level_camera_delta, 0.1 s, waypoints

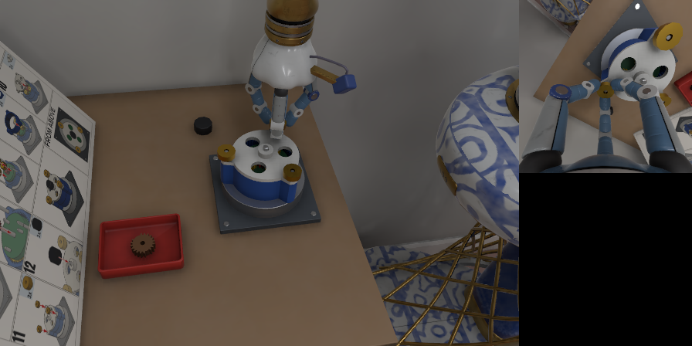R 52 469 513, 0 100 0, -92 0 -40, 19, tips 0 -17 146, 15 8 146, -16 8 146. Base. Camera 565, 4 75 66, 100 -5 0

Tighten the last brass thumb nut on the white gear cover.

R500498500500557500486t500515492i480490488m519490488 B500500500
